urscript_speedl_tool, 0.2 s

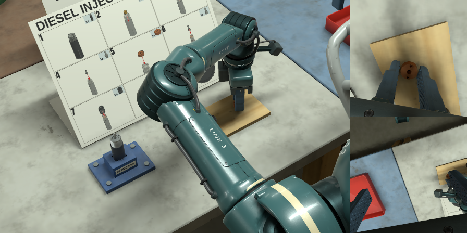R 295 611 886, 0 100 0, -88 0 -47, 110. L 78 954 972, 0 100 0, 5 0 -100, 26. Base. Camera 978, -5 71 70, 100 7 0

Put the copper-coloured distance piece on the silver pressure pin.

speedl(in_tool([0.000, 0.000, 0.000, 0.00, 0.00, 0.00]), a=5) # right
rq_move(0) # right
speedl(in_tool([0.000, 0.000, 0.000, 0.00, 0.00, 0.00]), a=5) # left
rq_move(204) # left
set_base([0.000, 0.000, 0.00])
